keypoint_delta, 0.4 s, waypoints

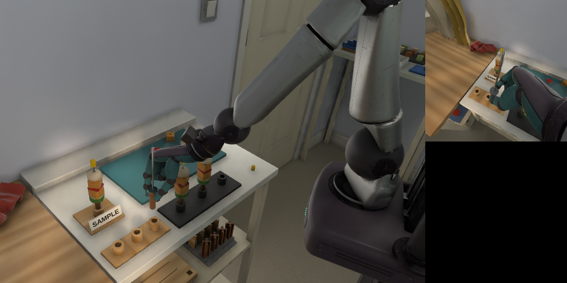R -83 549 609, -27 88 -38, -82 0 58, 2, tips 15 34 124, 17 58 126, 7 45 63, -10 42 56, -22 42 51. Camera 710, 5 55 83, 100 -9 0

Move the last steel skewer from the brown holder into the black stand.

R635480594476500514488500515t502511497i501489496m500500500r500500501l500500500
